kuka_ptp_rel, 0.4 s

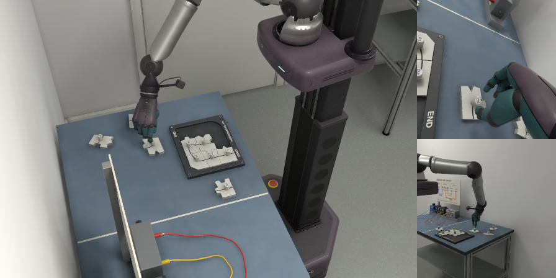R joints 66 95 47 84 -38 24 -78, 500 -126 64, -1 0 -100, 59 81 0, 18, tips 15 24 124, 15 70 125, 6 44 75, -10 40 66, -22 39 59. Torso joints 974. Camera 854 1058 1378, -29 -61 -74, -90 43 0

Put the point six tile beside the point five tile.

PTP_REL {A1 -0.02, A2 0.26, A3 -0.05, A4 -0.22, A5 0.00, A6 -0.02, A7 -0.18}
GRIP(17.9)
